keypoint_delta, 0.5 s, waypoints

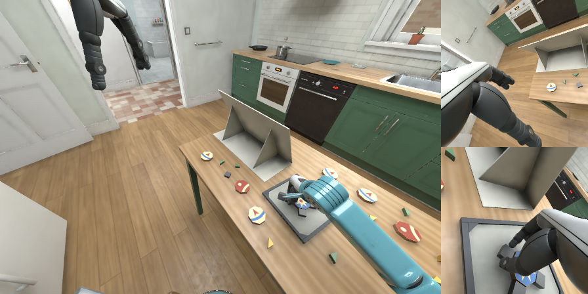R 262 511 290, 0 100 0, 29 0 96, 14, tips 16 26 125, 16 65 126, 7 45 63. L -170 72 284, 0 100 0, -19 0 -98, 96, tips 15 12 123, 21 -106 124, 4 -106 125. Base. Camera 541, 0 67 75, 100 0 0

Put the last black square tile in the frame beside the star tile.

R470468517498499496501499505t500497500i500505499m500499510 L500500500500500500500500500 B500500500
